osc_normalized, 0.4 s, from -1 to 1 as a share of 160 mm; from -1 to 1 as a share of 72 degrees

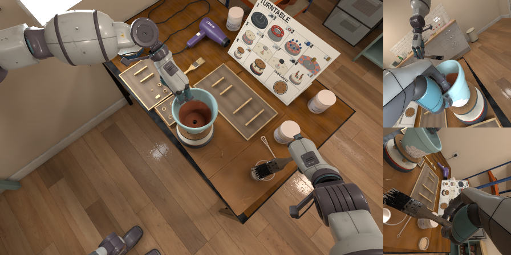R 873 -170 1017, 49 -15 -86, 38 92 6, 14, tips 22 42 152, 34 77 154, 9 77 153. L 733 270 993, 7 -12 -99, -3 99 -12, 1, tips 21 -47 152, 33 -69 154, 9 -69 153. Base. Camera 513 -40 1695, 22 26 -94, 73 -68 -1

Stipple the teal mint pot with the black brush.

[-0.046, 0.039, 0.173, -0.053, -0.156, 0.031, 1.00, 0.000, 0.000, 0.000, 0.000, 0.000, 0.000, 0.000, 0.000, 0.000, 0.000, 0.000, 0.000, 0.000, 0.000, 0.000, 1.00, 0.000, 0.000, 0.000, 0.000, 0.000, 0.000, 0.000, 0.000, 0.000, 0.000, 0.000, 0.000]
